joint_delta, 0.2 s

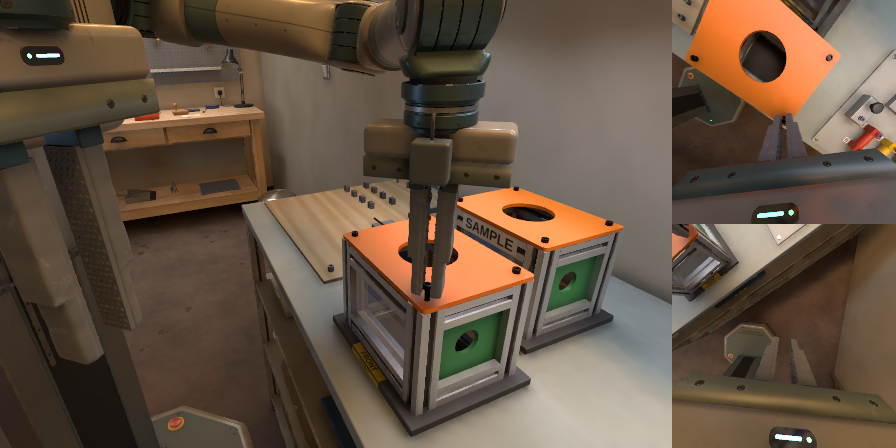R joints 75 57 -69 130 -91 102 -109, 466 -281 273, 0 0 -100, 0 -100 0, 20. L joints 79 6 -82 76 -103 94 155, 647 -54 195, 0 0 -100, 100 -8 0, 9. Torso joints 864. Base. Camera 671 -416 422, -30 86 -41, 95 32 -3

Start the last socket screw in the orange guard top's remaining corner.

L495501497501496496500492 B500500500
